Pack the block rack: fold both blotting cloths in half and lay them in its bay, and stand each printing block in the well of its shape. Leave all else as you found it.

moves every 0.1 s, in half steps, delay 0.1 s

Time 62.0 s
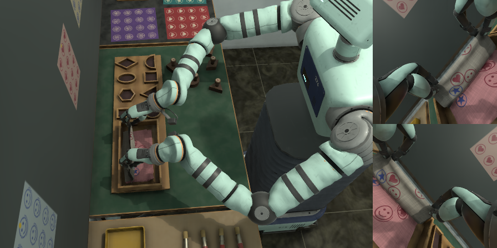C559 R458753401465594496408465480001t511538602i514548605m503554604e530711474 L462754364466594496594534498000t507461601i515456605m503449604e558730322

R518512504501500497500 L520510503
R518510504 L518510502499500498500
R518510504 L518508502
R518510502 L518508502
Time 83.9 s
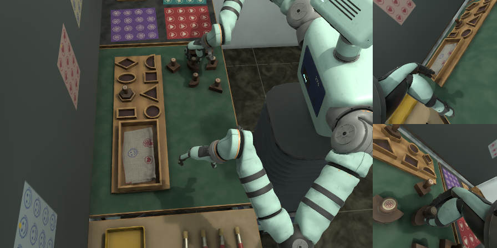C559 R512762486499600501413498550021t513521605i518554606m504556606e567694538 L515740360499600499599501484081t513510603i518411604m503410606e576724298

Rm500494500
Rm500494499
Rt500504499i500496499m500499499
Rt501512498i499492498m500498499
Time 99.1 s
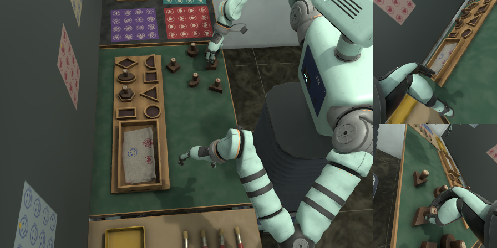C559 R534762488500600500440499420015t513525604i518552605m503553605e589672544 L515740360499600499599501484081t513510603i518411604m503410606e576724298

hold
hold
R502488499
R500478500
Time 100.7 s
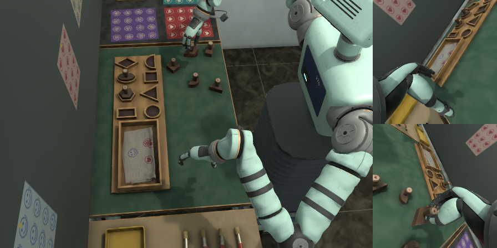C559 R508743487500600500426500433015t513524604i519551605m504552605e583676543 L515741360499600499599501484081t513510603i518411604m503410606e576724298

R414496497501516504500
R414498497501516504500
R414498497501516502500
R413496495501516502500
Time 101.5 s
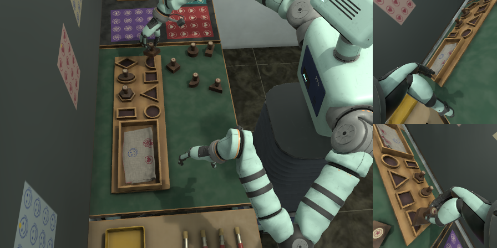C559 R468743486500600500412500452015t513524604i517552605m503552605e556698530 L515740360499600499599501485081t513510603i518411604m503410606e576724298

R422504496501516504500
R429508498503514503500
R442512498503510503500
R454520497501508504500
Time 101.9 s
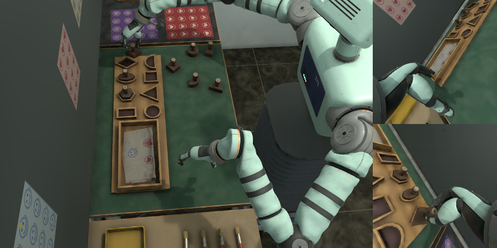C559 R451745485500600500408500462015t513525604i517551605m503552605e543701517 L515740360499600499599501485081t513510603i518411604m503410606e576724298

R470524498501506504500
R481524500503504501500
R492520501
R497518499501502502500
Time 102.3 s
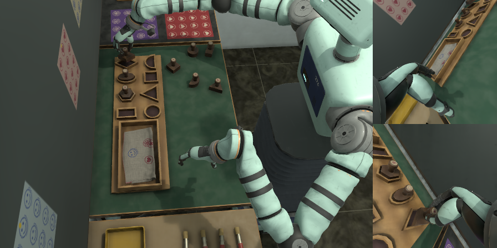C559 R444751485500600501406500465015t513525604i517551605m503552605e538704508 L515740359499600499599501484081t513510603i518411604m503410606e576724298

R499516498t500513496i500492497m501494497
R502510499
R502504499501500502500t499513496
R504502499
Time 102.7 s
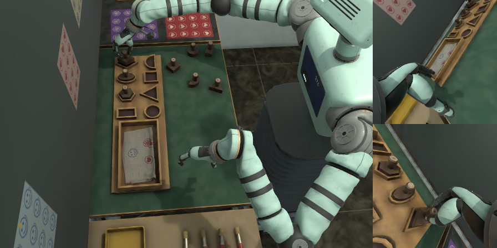C559 R444754485499600501406499466015t513524604i518551605m503552605e537705506 L515740359499600499599501484081t513510603i518411604m503410606e576724298

hold
hold
hold
hold
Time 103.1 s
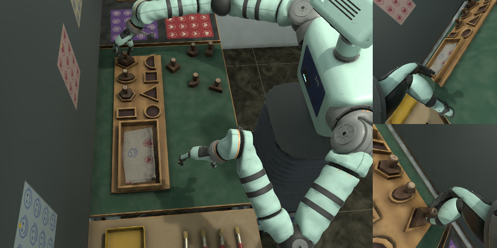C559 R444755485499600501406499466015t512524604i518551605m503553605e537706506 L515740359499600499599501484081t513510603i518411604m503410606e576724298

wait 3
Rt502514497i500493498
R506496498
R506496498498502501500
hold
R504500501
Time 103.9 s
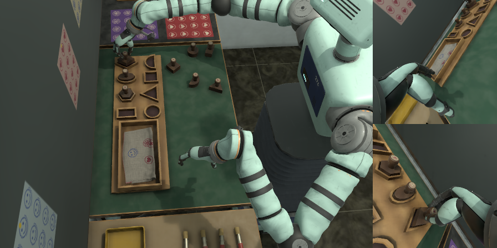C559 R444755485498600500406499467015t513524605i518551605m503553605e538706507 L515740359499600499599501484081t513510603i518411604m503410606e576724298

R504502499
R504504499
R503504501
R503504501
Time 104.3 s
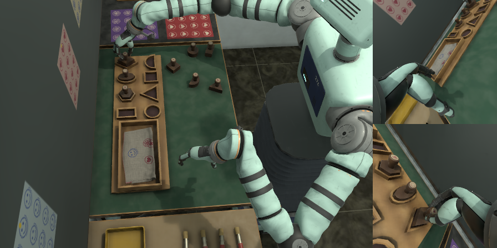C559 R444756485498600500406498467015t513524605i518551605m503553605e538707507 L515740359499600499599501484081t513510603i518411604m503410606e576724298

R504502499
R504502499
R504502499
R504502499
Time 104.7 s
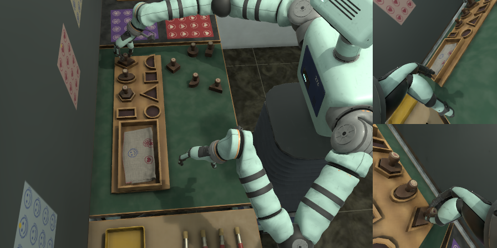C559 R444758485498600500406499467015t513524605i518551605m503553605e538707506 L515740359499600499599501484081t513510603i518411604m503410606e576724298

R503504497
hold
R504496499t501515495i499491497
Rt501516494m500493497
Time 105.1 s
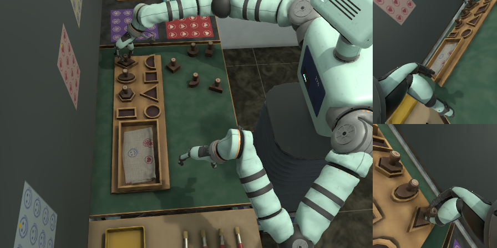C559 R444759484498600500406498467015t513524605i518551605m503553605e538708506 L515740359499600499599501484081t513510603i518411604m503410606e576724298

hold
hold
Rt501516495
hold
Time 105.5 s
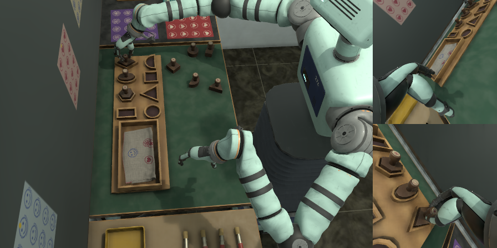C559 R444759484498600500406498467015t513525604i518551605m503553605e538708506 L515740360499600499599501484081t513510603i518411604m503410606e576724298

Rt501514496
R503496501t500507499i500496499m500497499
R503498501t500499500i500501500m500501500
hold
Rt500499500i500502500m500502500
Rt500498500i500502500m500502500
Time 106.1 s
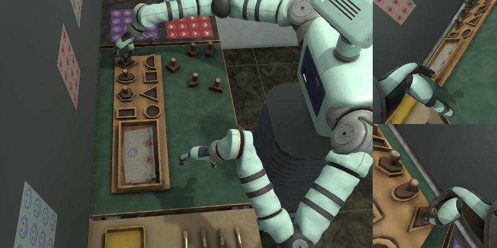C559 R444759485498600500406498467018t513522605i518553605m503554605e538708506 L515740359499600499599501484081t513510603i518411604m503410606e576724298

Rt500496500i500504500m500504500
Rt500490500i500511500m500510500
Rt500488500i500514500m500513500
Rt500491500
Ri499506500m501506500
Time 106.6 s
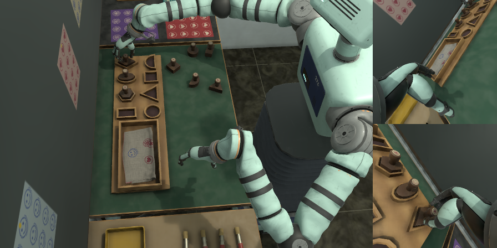C559 R444759485498600500406498467035t513515605i518562605m503563605e538708506 L515740359499600499599501484081t513510603i518411604m503410606e576724298

hold
hold
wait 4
R504490499
R504482499
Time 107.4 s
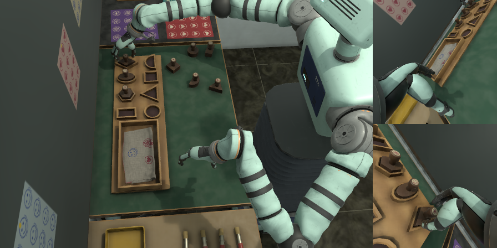C559 R444759485498600500406498467046t513510605i517568605m504569605e538708506 L515740359499600499599501484081t513510603i518411604m503410606e576724298

R506474500500498500500
R511466500
R523464504500492500500
R535466509500486500500
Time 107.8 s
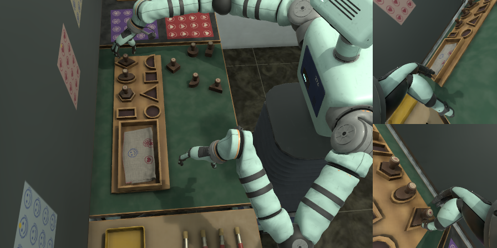C559 R445753485498600500406498465046t513510605i517568605m504569605e538706508 L515741359499600499599501484081t513510603i518411604m503410606e576724298

R550472516500480500500
R566480519499476498500
R578488521499474498500
R585494522499472498500
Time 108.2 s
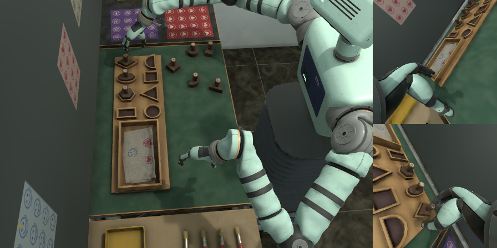C559 R457749488498600501413499451046t513510605i517568605m504569605e546704519 L515740360499600499599501484081t513510603i518411604m503410606e576724298

R589496523499472498500
R590498525499472498500
R592498524499472498500
R593500522497472497500
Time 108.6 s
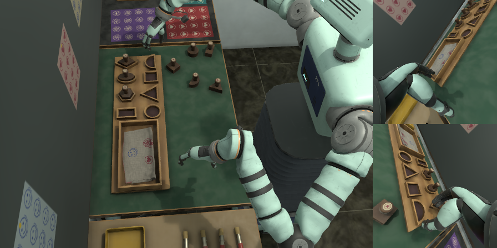C559 R476748493498600501425499434046t513510605i517568605m504569605e560702532 L515740360499600499599501484081t513510603i518411604m503410606e576724298

R592500524499472496500
R588498526499472498500
R587500524499470498500
R591502522499470498500e555458523
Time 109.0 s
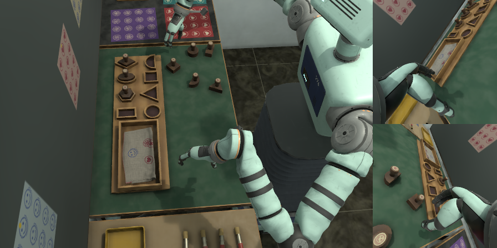C559 R496749499498600500440499420046t513510605i517568605m504569605e575697541 L515740360499600499599501484081t513510603i518411604m503410606e576724298

R591502522499472498500
R590502525499472496500
R587502524499474496500
R582506521499476498500e539452503
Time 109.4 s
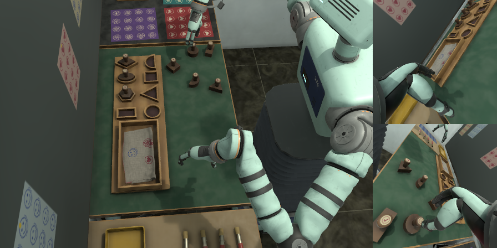C559 R515750504499600499459499409046t513510605i517568605m504569605e587685545 L515740360499600499599501484081t513510603i518411604m503410606e575725298

R571510519499480498500e536484504
R559516517499484498500e539518509
R545524513500488500500
R529524511502492499500
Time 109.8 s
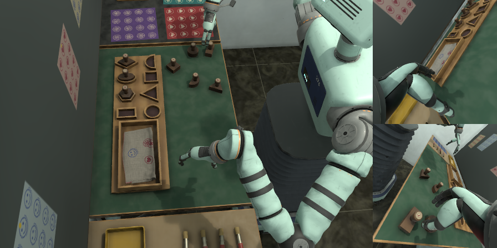C559 R529754508499600499472499404046t513510605i517568605m504569605e596680546 L515741360499600499599501484081t513510603i518411604m503410606e576725298

R518524504
R511522500499498498500
R506516500
R504512501
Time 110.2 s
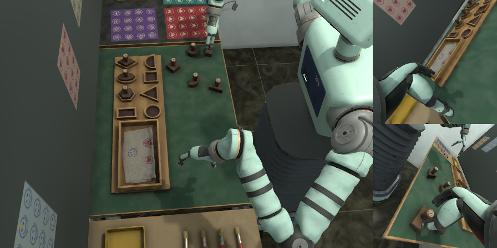C559 R532760509500600499475499403046t513510605i517568605m504569605e599684547 L515740360499600499599501484081t513510603i518411604m503410606e576724298

R502508499
R502504499
hold
hold
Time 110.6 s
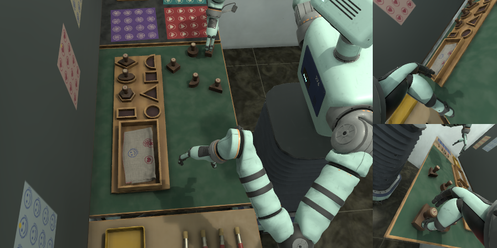C559 R532762509500600499474499403046t513510605i517568605m504569605e599687547 L515740360499600499599501484081t513510603i518411604m503410606e576724298

Rt500503500i500499500m500499500
Rt500507500i500495500m500495500
hold
Rt500505500i500495500m500495500
Rt500505500i500495500m500495500
Rt500505500i500494500m500495500
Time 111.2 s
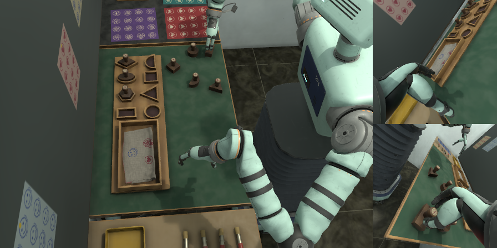C559 R532762509500600499474499403035t513516605i517564606m504564605e599687547 L515740360499600499599501484081t513510603i518411604m503410606e576724298

Ri500494500m500495500
Rt500505500i500494500m500495500
Rt500505500i500494500m500495500
Rt500505500i500494500m500495500
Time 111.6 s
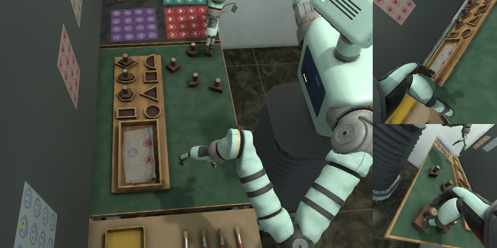C559 R532762509500600499474499403024t513521605i517557606m504558605e599687547 L515740360499600499599501484081t513510603i518411604m503410606e576724298

Rt500505500i500494500m500495500
Rt500500499i500499500m500495500
Rt500507498i500496498m500499499
Rt501515495i500492497m500497498
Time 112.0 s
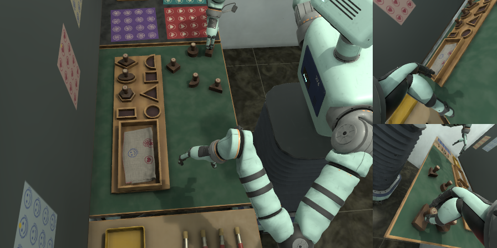C559 R532762509500600499474499403018t513523605i517552606m504554606e599687547 L515740360499600499599501484081t513510603i518411604m503410606e576724298

Rt501519494i500490496
Rt501515495i500491497m500496498
Rt501514496i499491497
Rm500494498
